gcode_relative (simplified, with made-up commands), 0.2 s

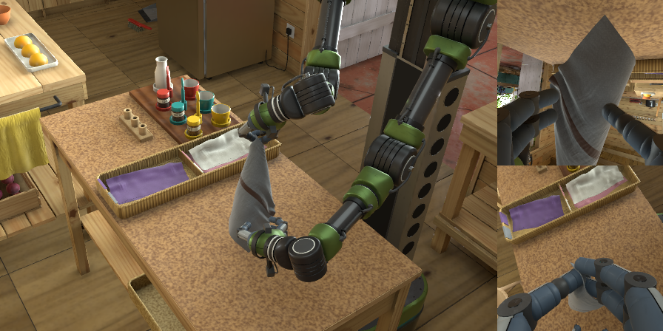R 562 56 351, -8 -54 -84, -95 30 -10, 0, tips 0 -4 142, 12 3 144, -12 4 145. L 612 167 169, -43 -80 -41, 88 -48 0, 44, tips 0 31 146, 12 -30 147, -12 -30 147. Base. Camera 1273 999 1183, -47 -63 -61, -82 57 3

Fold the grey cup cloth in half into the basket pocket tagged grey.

T2 G91 G1 X0.4 Y-0.3 Z-0.6 A0.0 B0.0 C0.0 S44.4
